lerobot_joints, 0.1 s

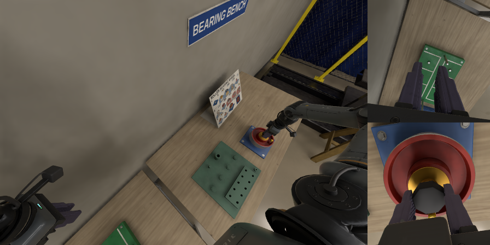R joints 43 94 -95 76 -39 14 63, 195 -723 993, 0 0 -100, 27 -96 0, 42. L joints 145 49 -125 133 -74 31 -78, 359 240 1352, 0 0 -100, -91 -42 0, 21. Torso joints 647. Base. Head -34 59. Camera 216 -38 1764, 42 -29 -86, -57 -82 0
{"right_j1.pos": 42.9, "right_j2.pos": 94.4, "right_j3.pos": -95.3, "right_j4.pos": 76.4, "right_j5.pos": -39.1, "right_j6.pos": 13.8, "right_j7.pos": 62.7, "right_grip.pos": 45, "left_j1.pos": 144.9, "left_j2.pos": 48.5, "left_j3.pos": -124.8, "left_j4.pos": 132.6, "left_j5.pos": -73.7, "left_j6.pos": 31.3, "left_j7.pos": -77.8, "left_grip.pos": 22, "t1.pos": 646.8, "forward.pos": 0.0, "left.pos": 0.0, "turn_left.pos": 0.0, "pan.pos": -34.5, "tilt.pos": 59.1}

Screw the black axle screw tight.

{"right_j1.pos": 43.4, "right_j2.pos": 94.3, "right_j3.pos": -95.6, "right_j4.pos": 76.2, "right_j5.pos": -39.3, "right_j6.pos": 13.8, "right_j7.pos": 90.0, "right_grip.pos": 34, "left_j1.pos": 144.9, "left_j2.pos": 48.5, "left_j3.pos": -124.8, "left_j4.pos": 132.6, "left_j5.pos": -73.7, "left_j6.pos": 31.3, "left_j7.pos": -77.8, "left_grip.pos": 22, "t1.pos": 646.9, "forward.pos": -0.2, "left.pos": 0.1, "turn_left.pos": 0.0, "pan.pos": -34.5, "tilt.pos": 59.1}
